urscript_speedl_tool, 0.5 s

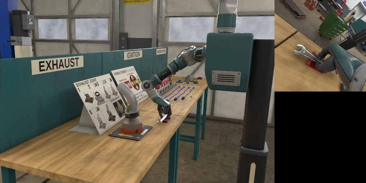R 178 467 1513, 5 100 -2, 93 -6 -35, 13, tips 15 32 124, 23 59 126, 7 59 125, -9 40 61, -21 40 55. Base. Camera 491, 0 20 98, 100 -2 0

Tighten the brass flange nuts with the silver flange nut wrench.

speedl(in_tool([-0.049, 0.035, -0.105, 0.01, 0.01, -0.24]), a=5)
rq_move(255)
set_thumb([0.000, 0.000, 0.000])
set_index([0.000, 0.000, 0.000])
set_middle([0.000, 0.000, 0.000])
set_ring([-0.001, 0.001, -0.005])
set_little([-0.001, 0.001, -0.004])
set_base([0.000, 0.000, 0.000])
